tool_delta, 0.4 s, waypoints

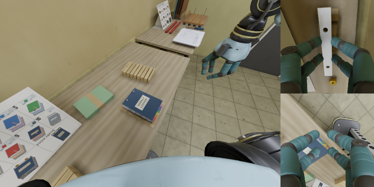R 290 256 288, 0 100 0, 34 0 -94, 12, tips 18 -21 131, 19 8 131, -19 8 131, -19 -21 131. L -692 527 138, 0 100 0, -78 0 62, 12, tips 18 12 130, 19 -16 131, -19 -13 131, -19 15 130. Base. Camera 572, 0 80 59, 100 0 0

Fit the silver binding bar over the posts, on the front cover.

R500500500500500500501i500500500m500500500r500500500 L495497349500500500489t500484493i500526486m500526485r500476488 B500500500
